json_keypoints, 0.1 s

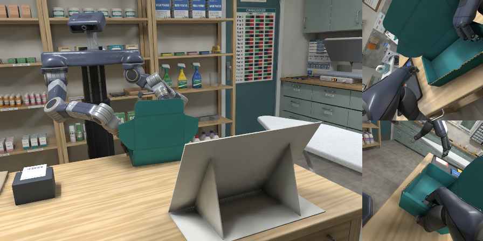R 559 60 897, -21 0 -98, 0 100 0, 10, tips 16 33 124, 20 58 125, 4 57 126, -12 56 121, -27 54 108. L 477 284 979, 0 22 -98, -100 -6 -1, 96, tips 15 28 114, 21 -122 114, 4 -122 115, -12 -123 111, -29 -118 91. Base. Camera 1773 -190 1347, -90 36 -25, 38 92 -3
{"right": {"points": [583.4, 60.0, 1014.9, 558.6, 45.0, 897.5, 558.5, 74.6, 897.5], "thumb": [16.3, 32.9, 124.1], "index": [19.9, 58.2, 125.5], "middle": [4.2, 56.8, 125.7], "ring": [-11.9, 56.4, 120.6], "little": [-26.7, 54.3, 108.4]}, "left": {"points": [476.8, 258.2, 1096.4, 418.6, 280.5, 978.5, 534.4, 288.0, 979.9], "thumb": [15.4, 28.0, 113.9], "index": [21.2, -121.9, 113.9], "middle": [4.4, -121.9, 115.0], "ring": [-12.5, -122.8, 111.4], "little": [-28.7, -118.3, 91.0]}, "base": [0.0, 0.0, 0.000]}

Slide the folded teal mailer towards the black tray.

{"right": {"points": [582.7, 60.1, 1046.3, 558.1, 33.6, 928.8, 557.9, 86.4, 928.8], "thumb": [15.3, 17.8, 124.1], "index": [19.9, 72.7, 125.4], "middle": [4.3, 71.3, 125.7], "ring": [-11.9, 70.5, 121.6], "little": [-27.7, 72.3, 109.4]}, "left": {"points": [476.7, 258.5, 1096.2, 419.0, 281.0, 978.2, 534.8, 288.5, 980.0], "thumb": [15.4, 28.2, 113.7], "index": [21.1, -121.7, 114.1], "middle": [4.5, -121.9, 114.9], "ring": [-12.4, -122.9, 111.3], "little": [-28.8, -118.6, 90.6]}, "base": [0.1, 0.1, 0.000]}
